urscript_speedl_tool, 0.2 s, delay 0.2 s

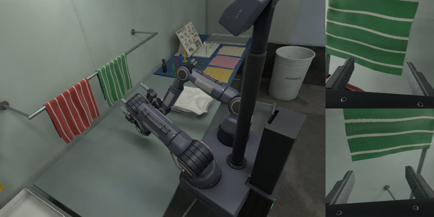R -227 712 1153, -68 -43 60, 32 -91 -29, 80. L -329 713 989, -67 -43 61, -32 91 29, 80. Base. Camera 1772, -7 61 79, 99 11 0

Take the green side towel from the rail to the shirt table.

speedl(in_tool([0.031, -0.046, 0.076, 0.00, -0.04, -0.02]), a=5) # right
rq_move(69) # right
speedl(in_tool([-0.067, 0.030, 0.050, 0.00, 0.00, 0.00]), a=5) # left
rq_move(70) # left
set_base([0.000, 0.000, 0.00])
